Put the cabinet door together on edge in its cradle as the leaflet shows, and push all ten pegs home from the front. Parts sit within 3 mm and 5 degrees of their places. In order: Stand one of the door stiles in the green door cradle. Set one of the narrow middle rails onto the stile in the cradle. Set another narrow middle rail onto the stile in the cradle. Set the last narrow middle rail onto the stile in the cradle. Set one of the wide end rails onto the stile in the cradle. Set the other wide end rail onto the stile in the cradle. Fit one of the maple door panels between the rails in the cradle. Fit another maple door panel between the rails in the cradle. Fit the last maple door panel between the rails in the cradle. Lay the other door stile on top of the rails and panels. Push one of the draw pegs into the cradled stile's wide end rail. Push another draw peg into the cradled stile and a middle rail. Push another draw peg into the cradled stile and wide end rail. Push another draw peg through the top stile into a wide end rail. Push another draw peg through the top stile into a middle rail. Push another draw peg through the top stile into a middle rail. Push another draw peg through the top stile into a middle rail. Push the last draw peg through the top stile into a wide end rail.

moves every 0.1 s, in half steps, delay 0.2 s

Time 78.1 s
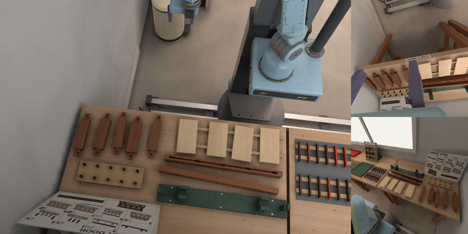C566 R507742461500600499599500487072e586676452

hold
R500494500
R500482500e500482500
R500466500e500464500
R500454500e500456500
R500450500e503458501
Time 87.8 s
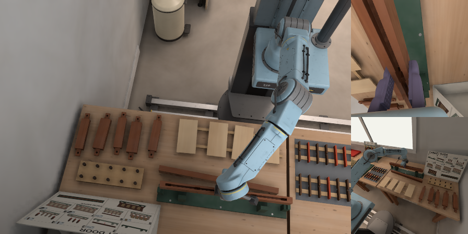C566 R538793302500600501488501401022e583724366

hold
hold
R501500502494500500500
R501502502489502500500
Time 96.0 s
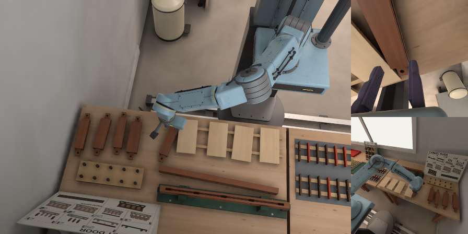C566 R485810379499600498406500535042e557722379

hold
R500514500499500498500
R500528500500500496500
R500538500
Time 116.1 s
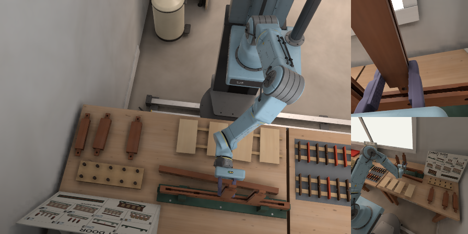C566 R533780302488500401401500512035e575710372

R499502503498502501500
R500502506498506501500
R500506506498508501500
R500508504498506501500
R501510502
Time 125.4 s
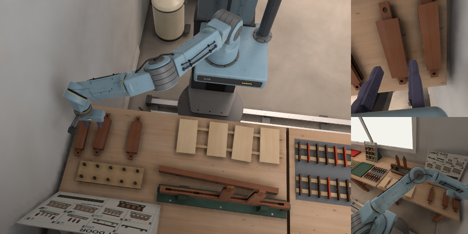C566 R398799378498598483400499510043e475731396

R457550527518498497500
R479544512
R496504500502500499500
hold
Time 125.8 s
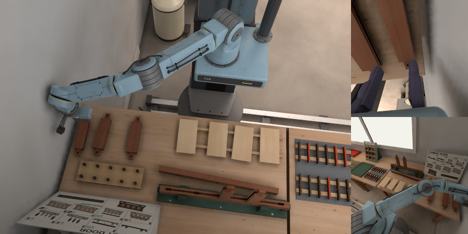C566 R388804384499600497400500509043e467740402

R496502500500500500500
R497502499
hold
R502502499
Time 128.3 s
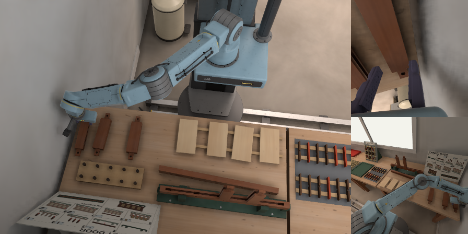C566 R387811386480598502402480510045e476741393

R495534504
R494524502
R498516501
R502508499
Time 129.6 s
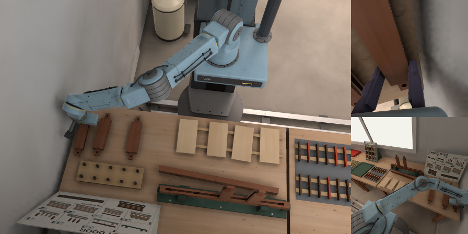C566 R387818386480598502403480511038e474745394

R516506498498500490500
R518508497498500490500
R518508497500500487500
R516510498500500487500
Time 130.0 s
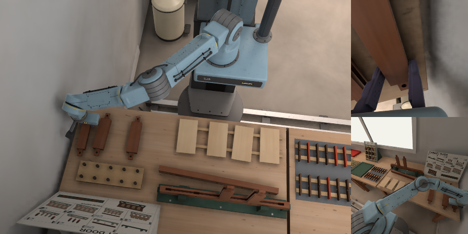C566 R390819386487599501401487511038e474745394

R514510497498500490500
R512508498500500494500
R508506499500500496500
hold
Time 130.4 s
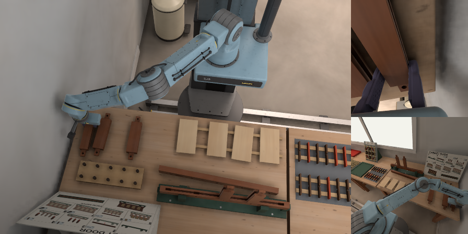C566 R393820386494600501401494511037e473745395

hold
R500500500500500500490
R498500501500500500490
R498500501500500500490
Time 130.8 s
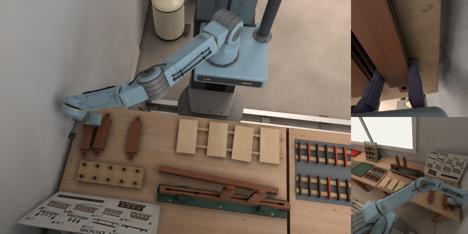C566 R393820386495600501401495511037e473745395

hold
hold
hold
R500498500
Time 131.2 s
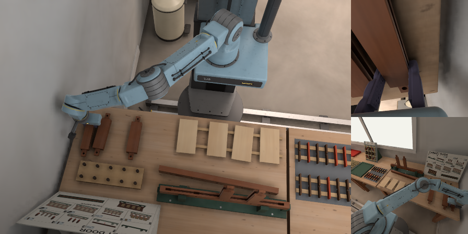C566 R393820386495600500401495511035e472745395

R502486499
R506468500
R508454499
R507450497
R506460498
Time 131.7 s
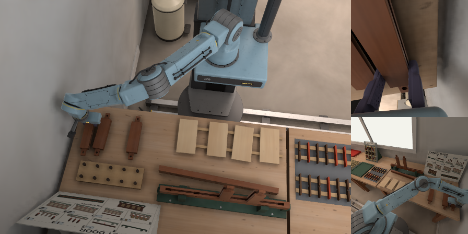C566 R394814386495600500401495511035e474741395

R504472499
R502486499
hold
hold
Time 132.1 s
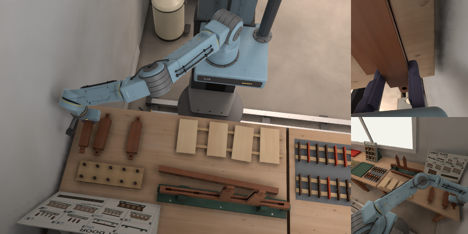C566 R395808385495600501401495511035e476736394

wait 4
R498498501
hold
hold
hold
R526494484489498500500e524480485
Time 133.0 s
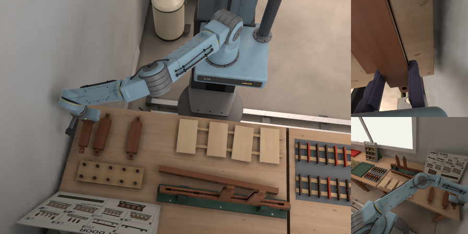C566 R395808386495600501401495511035e475736395

R552488468480496497500
R570482454473496495500
R574484451470498494500
R584480445466498496500
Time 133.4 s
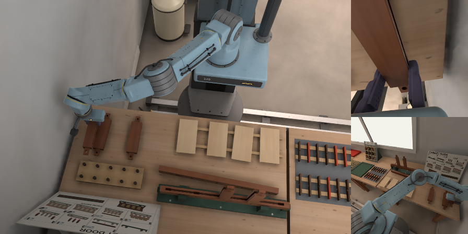C566 R404805380497599487400498509035e482728391

R595478439464496494500
R598476438462496495500e552434497
R595476439462496495500e549440501
R596474438460496496500e545442507
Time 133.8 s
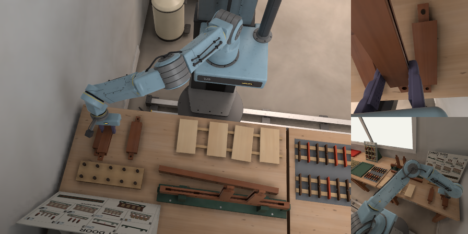C566 R424801367501593462400504506035e493714390

R595474439463498497500
R595476439463498497500
R598476436461498498500
R595474439461500500500
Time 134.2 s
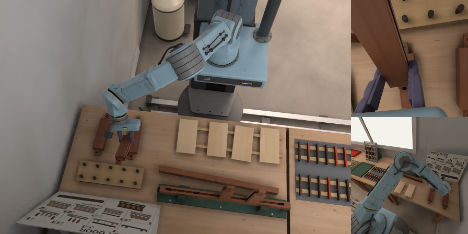C566 R445796354504578437400508503035e503702391

R595474439462502501500
R595472441463502503500e552484489
R592472442463502503500
R593474440462506506500
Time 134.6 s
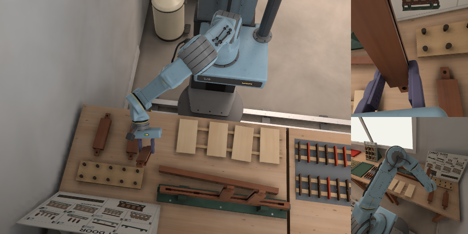C566 R466790342503557418400508502035e513697391

R593474440462508508500
R592472442464508507500
R592472442464510507500
R590474443463510510500
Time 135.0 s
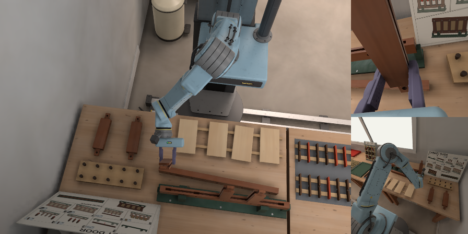C566 R486784329497532405400505505035e526697387

R591476440463510510500
R574484430469508507500e573534473
R549494426479506506500
R527504434487504505500
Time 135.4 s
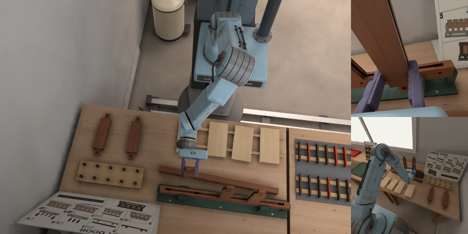C566 R505779316488507401401501512035e542702382

R507508455
R498506477
hold
hold
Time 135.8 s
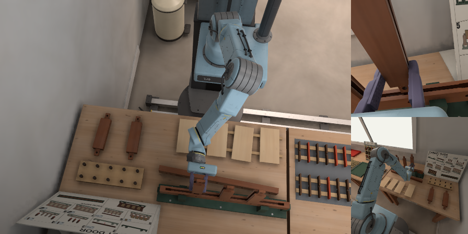C566 R508780306486501401401500514035e545707379

R499504503497500497500
R498508507494500496500
R500512506
R499510503497500499500
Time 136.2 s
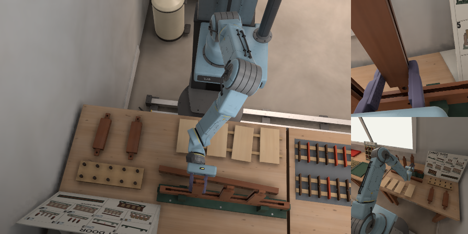C566 R508781306486499401401502514035e545709378

R500510500
R500510500
hold
hold
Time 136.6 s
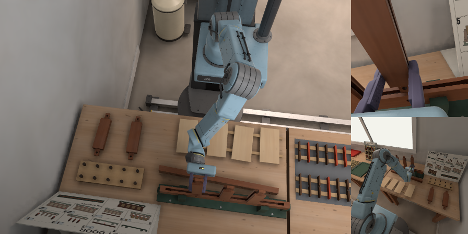C566 R508783307486498401401503514035e545711377

hold
hold
R500510500
R500522500
R500526500
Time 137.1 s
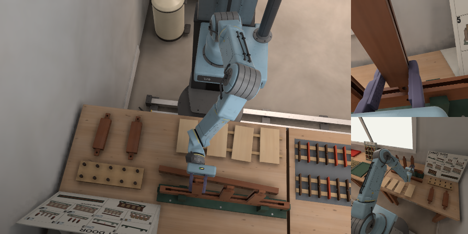C566 R508783307486498401401503514035e545712376

R500524500
R500520500
R500514500
hold
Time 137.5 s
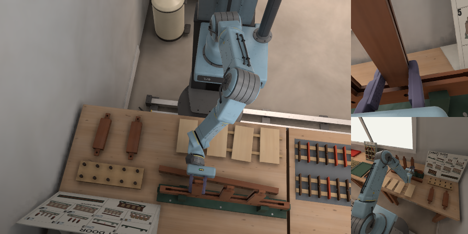C566 R508789307486498401401503514035e544717374

hold
hold
R500500500500500500514
R500500500500500500509
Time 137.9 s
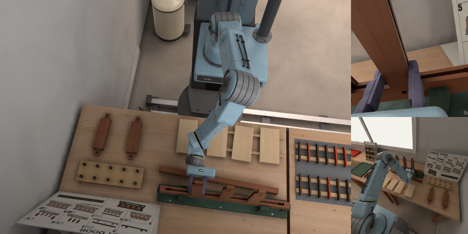C566 R508790307486498401401503514035e544717374

hold
hold
hold
hold
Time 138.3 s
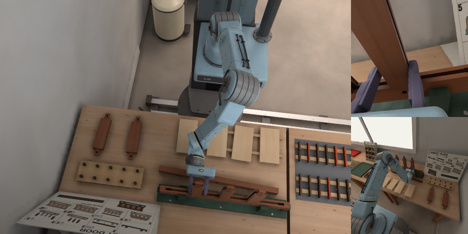C566 R508790307486498401401503514045e544717374

R498500501
R498500505
R500498523
R504496545501498502508
R508494557503492507500
R507494553506486515500e522498500
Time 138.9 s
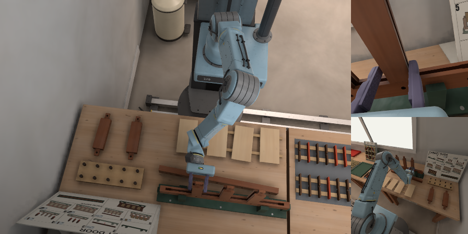C566 R508789312487499401401502513046e545716374

R505494530508480521500
R504496509509476524500
R502496499510474526500
R502496499511474528500
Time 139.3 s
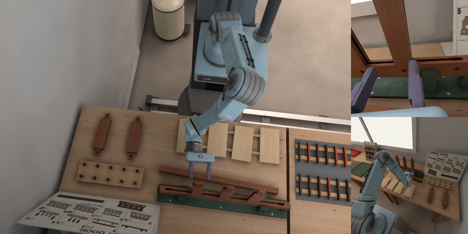C566 R509788319500503400401487499053e548716374

R502496499511474528500
R502498499510476526500
R502496499510476526500
R501496502510474526500e498498501
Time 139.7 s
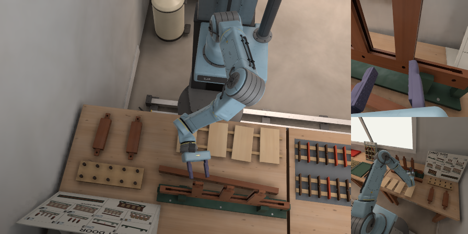C566 R509788319517512402407468479053e547716374

R499496503510474526500
R499500503509474524500
R495498504510474526500
R493500505510474526500
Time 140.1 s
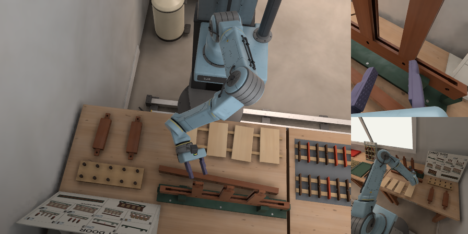C566 R510787319532523408421453460053e546715375

R494500507507474525500
R492502507507474525500
R488500509510474526500
R489500511510474526500
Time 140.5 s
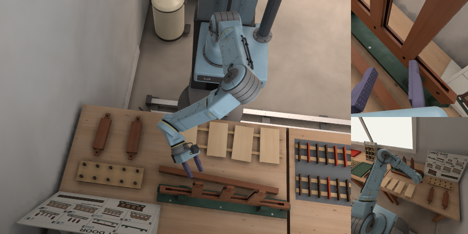C566 R508787321543536417441442444053e544713375

R485502512507474525500
R485504512507474525500
R481504513507474525500e487502500
R482504515507472525500e489502500
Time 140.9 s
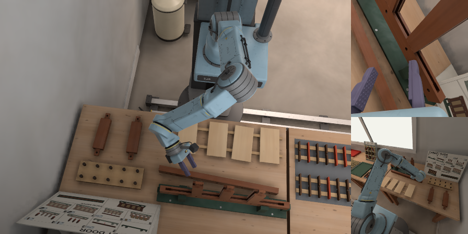C566 R505788323550550429466436431053e541712376

R480506516507472523500e487500500
R477504517507472523500
R474506521507472525500
R474506521507472525500
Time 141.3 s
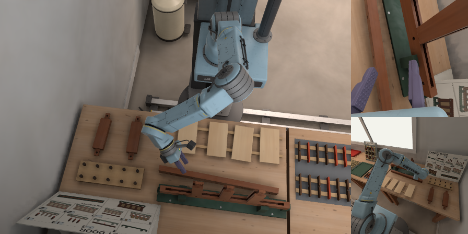C566 R501789327553562442493436424053e538712376

R474506521507472523500
R470508522505472524500
R466508523505472524500
R466508523506470521500
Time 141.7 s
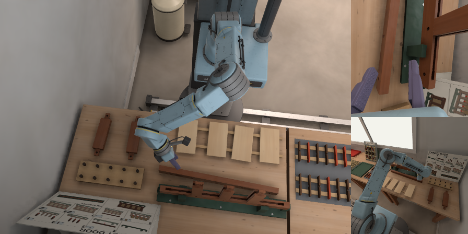C566 R494790331551574456521440423053e534711377

R465510526506470521500
R461510527505470524500e489508498
R462510529504472522500
R460510530506470521500
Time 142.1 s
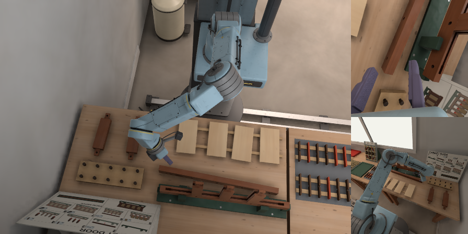C566 R486792337545584470548449429053e531712377

R456512531506470521500
R456512529504470522500
R457510529504470522500
R456510529504470522500
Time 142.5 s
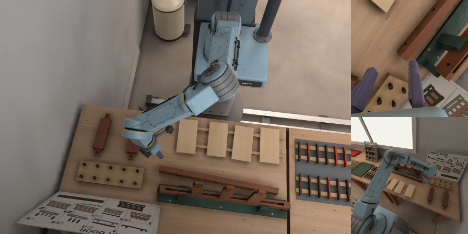C566 R477795343536591482570460441053e527713377

R454510530506470521500e494512496
R456512529506470521500
R457512529504470522500
R456510531504470522500
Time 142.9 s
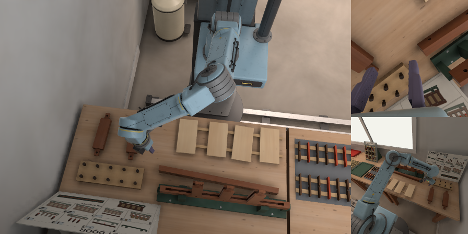C566 R467797349524597492587475458053e525714377

R454508530505470524500
R455512528504470522500
R460530525505474519500
R466550523504478516500e495534487
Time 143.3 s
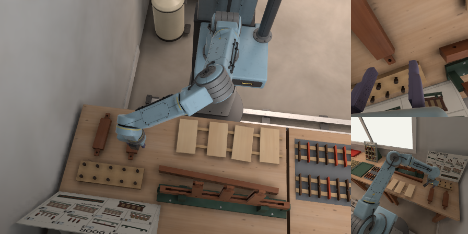C566 R457800355508600497597491479053e524715377

R481554513502486510500
R491540505
R498520501501500502500
hold
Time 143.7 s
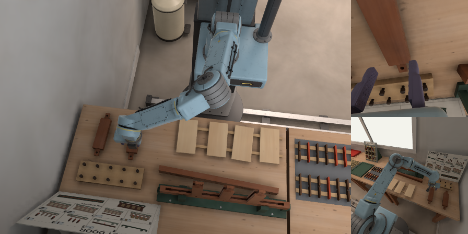C566 R452810359501600500599499489053e522721375

hold
R500500500
R500504500
R502516499
